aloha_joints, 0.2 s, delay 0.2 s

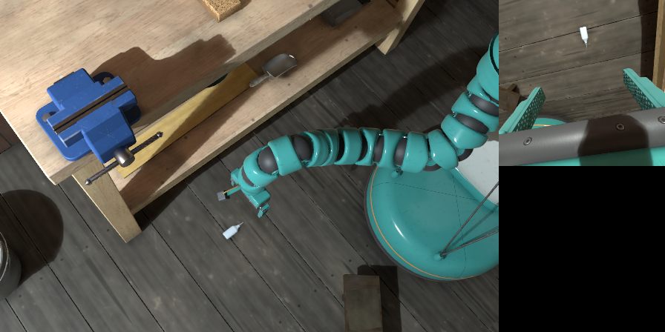R joints -20 16 35 13 45 -39 -19, 645 -404 431, 0 0 -100, 0 -100 0, 110. Torso joints 238. Camera 977 -160 1732, -28 -23 -93, -77 63 8
[-0.353, 0.278, 0.613, 0.232, 0.791, -0.682, -0.333, 1.00, 0.238]

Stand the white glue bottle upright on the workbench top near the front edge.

[-0.351, 0.278, 0.614, 0.235, 0.796, -0.685, -0.329, 1.00, 0.199]
